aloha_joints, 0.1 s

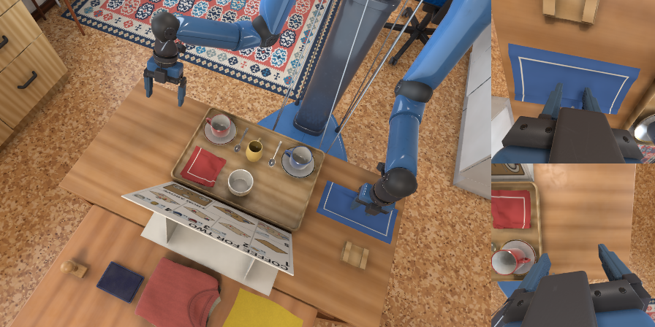R joints 44 6 108 14 -99 -50, 430 -480 137, 34 0 -94, 16 -98 6, 94. L joints 3 6 92 0 -98 -3, 474 234 36, 0 0 -100, -1 -100 0, 40. Torso joints 694. Base. Camera 891 -58 926, -41 -11 -91, -40 91 7
[0.046, 0.102, 1.612, 0.001, -1.709, -0.054, 0.42, 0.765, 0.107, 1.884, 0.237, -1.732, -0.872, 1.00, 0.694, 0.000, 0.000, 0.000]

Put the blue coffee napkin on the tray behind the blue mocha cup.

[0.046, 0.102, 1.607, 0.000, -1.705, -0.053, 0.47, 0.764, 0.107, 1.885, 0.236, -1.731, -0.872, 1.00, 0.694, 0.000, 0.000, 0.000]
